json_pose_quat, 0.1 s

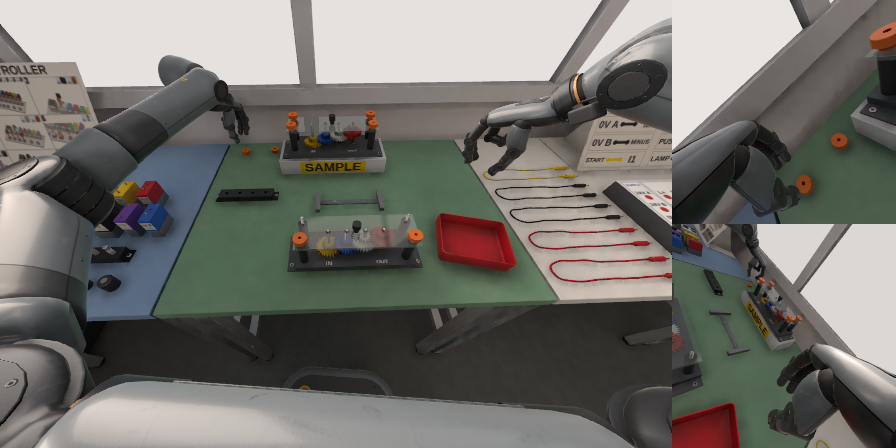R 523 -270 976, -1 -1 -100, 82 57 -1, 33, tips 17 22 123, 26 71 125, 6 72 124, -13 40 67. L 774 348 873, 1 0 -100, -100 9 -1, 33, tips 17 -22 123, 26 -72 125, 6 -71 125, -13 -40 67. Base. Camera 126 4 1251, 62 4 -78, 6 -100 0
{"right": {"position": [0.523, -0.270, 0.976], "rotation": [0.002, -0.465, -0.885, 0.004], "gripper": 0.033, "thumb": [0.017, 0.022, 0.123], "index": [0.026, 0.071, 0.125], "middle": [0.006, 0.072, 0.124], "ring": [-0.013, 0.040, 0.067]}, "left": {"position": [0.774, 0.348, 0.873], "rotation": [0.002, -0.673, 0.740, -0.003], "gripper": 0.033, "thumb": [0.017, -0.022, 0.123], "index": [0.026, -0.072, 0.125], "middle": [0.006, -0.071, 0.125], "ring": [-0.013, -0.040, 0.067]}, "base": [0.000, 0.000, 0.000]}

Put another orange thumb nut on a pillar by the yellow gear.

{"right": {"index": [0.025, 0.071, 0.125], "middle": [0.006, 0.071, 0.124], "ring": [-0.013, 0.041, 0.066]}, "left": {"position": [0.773, 0.349, 0.861], "index": [0.025, -0.071, 0.125], "ring": [-0.013, -0.040, 0.066]}, "base": [0.000, 0.000, -0.001]}
